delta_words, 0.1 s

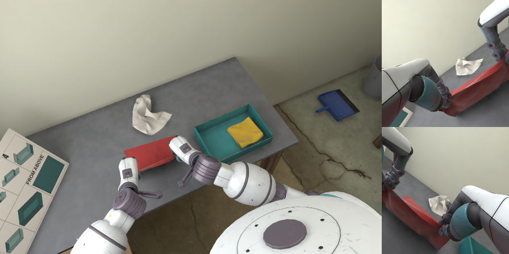R -101 1147 575, -20 93 32, -51 -38 78, 0, tips 21 44 155, 30 61 154, 6 62 154. L -272 1148 496, -12 93 35, 28 37 -89, 0, tips 20 -49 154, 30 -63 155, 6 -62 155. Base. Camera 2007, -3 85 52, 100 4 0

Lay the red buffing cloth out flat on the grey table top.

R right 6 down 14 near 11 tipaway 0t501512497i500495498m500498499 L right 6 down 13 near 12 tipaway 1t502485495i499507496m500505497 B500500500
